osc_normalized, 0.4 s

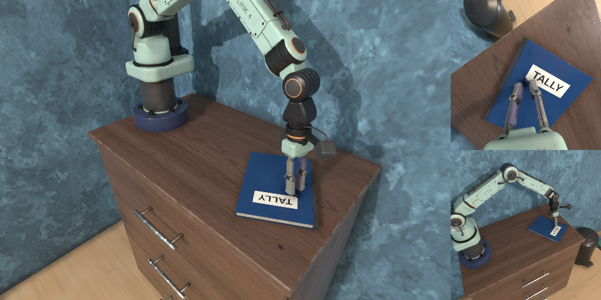R 500 -31 40, 13 -4 -99, -27 -96 0, 14. Camera 673 -420 397, -57 60 -56, 73 68 -1

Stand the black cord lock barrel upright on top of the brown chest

[0.002, -0.002, -0.039, 0.002, -0.020, 0.009, 0.70]
